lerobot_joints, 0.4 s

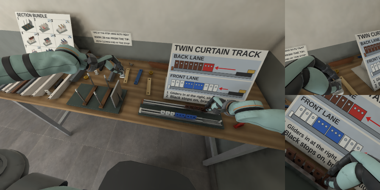R joints 57 76 -74 118 45 -51 102, 488 -237 47, 7 24 -97, 100 -4 6, 0, tips 12 33 104, 17 44 106, 3 46 105. L joints 58 88 -54 123 81 -32 80, 489 195 222, 7 -64 -76, -99 2 -10, 0, tips 12 -33 104, 18 -45 105, 4 -45 105. Torso joints 267. Base. Head 12 46. Camera 123 16 547, 61 14 -78, 20 -98 -2
{"right_j1.pos": 57.3, "right_j2.pos": 75.8, "right_j3.pos": -74.2, "right_j4.pos": 118.1, "right_j5.pos": 45.1, "right_j6.pos": -50.7, "right_j7.pos": 102.5, "right_grip.pos": 0, "right_thumb_x.pos": 11.5, "right_thumb_y.pos": 32.7, "right_thumb_z.pos": 104.4, "right_index_x.pos": 16.9, "right_index_y.pos": 44.2, "right_index_z.pos": 105.9, "right_middle_x.pos": 2.8, "right_middle_y.pos": 46.0, "right_middle_z.pos": 104.9, "left_j1.pos": 58.3, "left_j2.pos": 87.9, "left_j3.pos": -54.5, "left_j4.pos": 122.6, "left_j5.pos": 80.6, "left_j6.pos": -32.2, "left_j7.pos": 80.5, "left_grip.pos": 0, "left_thumb_x.pos": 12.3, "left_thumb_y.pos": -32.7, "left_thumb_z.pos": 104.2, "left_index_x.pos": 18.1, "left_index_y.pos": -45.3, "left_index_z.pos": 105.0, "left_middle_x.pos": 3.6, "left_middle_y.pos": -44.9, "left_middle_z.pos": 105.3, "t1.pos": 266.5, "forward.pos": 0.0, "left.pos": 0.0, "turn_left.pos": 0.0, "pan.pos": 11.5, "tilt.pos": 45.9}

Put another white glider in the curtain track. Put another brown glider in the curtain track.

{"right_j1.pos": 57.4, "right_j2.pos": 74.3, "right_j3.pos": -73.9, "right_j4.pos": 118.4, "right_j5.pos": 45.1, "right_j6.pos": -52.8, "right_j7.pos": 103.8, "right_grip.pos": 1, "right_thumb_x.pos": 13.1, "right_thumb_y.pos": 41.6, "right_thumb_z.pos": 101.4, "right_index_x.pos": 16.5, "right_index_y.pos": 35.5, "right_index_z.pos": 102.7, "right_middle_x.pos": 3.0, "right_middle_y.pos": 44.2, "right_middle_z.pos": 104.1, "left_j1.pos": 58.3, "left_j2.pos": 87.9, "left_j3.pos": -54.5, "left_j4.pos": 122.6, "left_j5.pos": 80.7, "left_j6.pos": -32.2, "left_j7.pos": 80.4, "left_grip.pos": 0, "left_thumb_x.pos": 12.6, "left_thumb_y.pos": -41.8, "left_thumb_z.pos": 101.2, "left_index_x.pos": 17.7, "left_index_y.pos": -39.6, "left_index_z.pos": 103.1, "left_middle_x.pos": 3.1, "left_middle_y.pos": -41.9, "left_middle_z.pos": 104.0, "t1.pos": 266.5, "forward.pos": 0.0, "left.pos": 0.0, "turn_left.pos": 0.0, "pan.pos": 11.7, "tilt.pos": 45.8}
